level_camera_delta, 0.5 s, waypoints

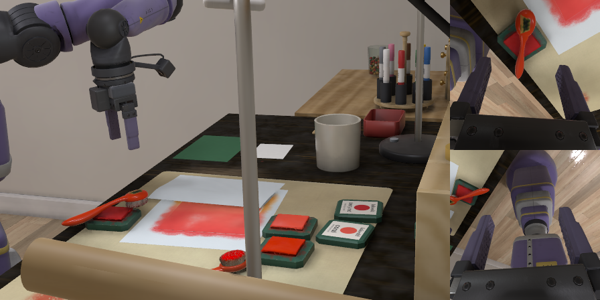R -364 174 985, 0 100 0, -91 0 -41, 68. L -184 329 1186, 5 100 3, 50 0 -87, 68. Camera 475, -2 29 96, 100 5 0

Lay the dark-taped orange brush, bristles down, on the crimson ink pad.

done
